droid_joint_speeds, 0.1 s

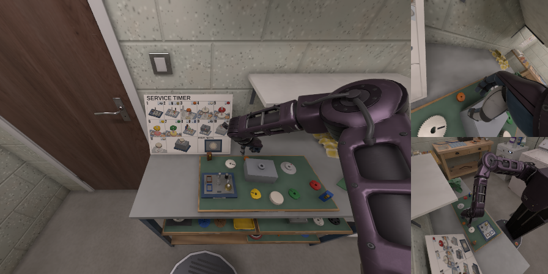R joints 110 7 -136 90 81 -71 133, 551 -71 108, -1 0 -100, 65 -76 -1, 35, tips 12 16 105, 20 63 105, 5 63 105, -8 34 55, -18 33 50. Torso joints 709. Base. Camera 131 18 573, 69 17 -70, 23 -97 0

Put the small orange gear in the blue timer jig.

[-0.50, 0.05, 0.17, -0.43, -0.35, -0.02, -0.14, 0.57, 0.000, 0.000, 0.000, 0.000, 0.000, 0.000, 0.000, 0.000, 0.000, 0.000, 0.000, 0.000, 0.000, 0.000, 0.000, 0.001, 0.000, 0.000, 0.00]
